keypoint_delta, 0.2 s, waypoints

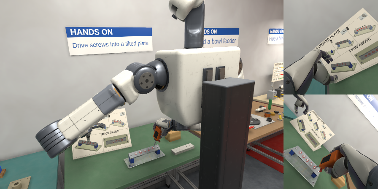R 77 488 901, -19 88 44, -58 -46 67, 36, tips 15 22 124, 22 73 126, 4 73 126, -13 66 122, -28 68 109. L -375 507 945, -16 91 39, 32 42 -85, 50, tips 15 -14 124, 23 -79 126, 6 -79 125, -10 -40 66, -21 -39 59. Base. Camera 701, -1 26 97, 100 5 0

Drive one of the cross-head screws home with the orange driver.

R499503502492493509509507490t504543482i499472491m500483495r500499500l500500500 L500500500501501496498497504t500500500i500500500r500500499l500500500 B500500500
